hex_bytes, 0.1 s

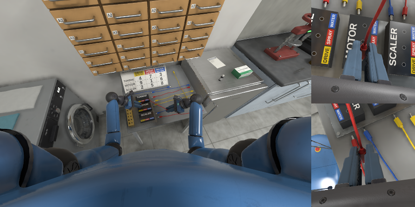R 95 700 353, -70 72 4, 2 -4 100, 12. L -126 711 400, 68 72 16, 23 0 -97, 12. Base. Camera 794, 0 86 50, 100 0 0

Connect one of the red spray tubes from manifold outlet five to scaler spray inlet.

8A47C48C983A8C57F5FFC7A77FE7828418CE7C1FEB800800800
